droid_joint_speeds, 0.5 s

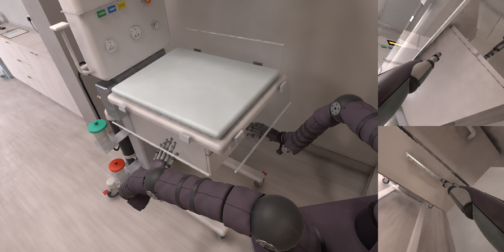R joints -1 89 -6 73 -39 -42 0, 748 -13 602, 37 29 -88, 70 54 47, 33, tips 61 119 83, 27 160 110, 6 174 112, -18 161 111, -41 136 96. L joints 51 81 -7 42 92 85 -140, 628 467 692, 69 -45 -56, -47 30 -83, 30, tips 61 -119 83, 27 -157 113, 4 -171 116, -18 -161 111, -41 -134 100. Torso joints 520. Camera -196 342 1628, 76 1 -65, -10 -99 -13

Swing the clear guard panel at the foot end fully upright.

[0.19, 0.01, 0.04, 0.15, -0.14, -0.62, -0.10, 0.72, 0.000, 0.000, 0.000, 0.000, 0.000, 0.000, -0.002, -0.007, 0.008, 0.000, 0.000, 0.000, 0.000, 0.000, 0.000, 0.10, -0.11, -0.06, 0.07, -0.02, 0.13, 0.03, 0.73, 0.000, 0.000, 0.000, 0.000, 0.000, 0.000, 0.000, 0.000, 0.000, 0.000, 0.000, 0.000, 0.000, 0.000, 0.000, 0.000]
